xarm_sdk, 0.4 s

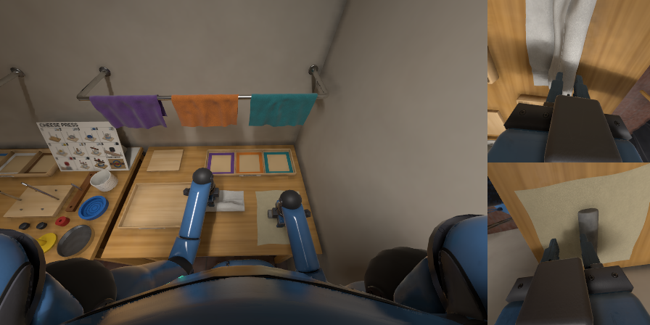R 338 -175 81, 0 1 -100, 100 -2 0, 43. L 435 146 88, -2 0 -100, -100 3 2, 24. Base. Camera 104 -2 857, 59 -2 -80, -3 -100 0
right.set_servo_cartesian([337.7, -174.8, 81.4, -180.0, -0.3, 88.7])
right.set_gripper_position(390)
left.set_servo_cartesian([435.1, 146.0, 88.4, 178.8, 0.1, -91.6])
left.set_gripper_position(219)
base.move(0.0, 0.0, 0.0)

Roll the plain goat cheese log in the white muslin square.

right.set_servo_cartesian([286.4, -231.6, 71.6, -179.9, 0.2, 88.7])
right.set_gripper_position(435)
left.set_servo_cartesian([418.2, 130.3, 86.4, 179.5, 0.1, -91.6])
left.set_gripper_position(167)
base.move(0.1, 0.0, 0.0)
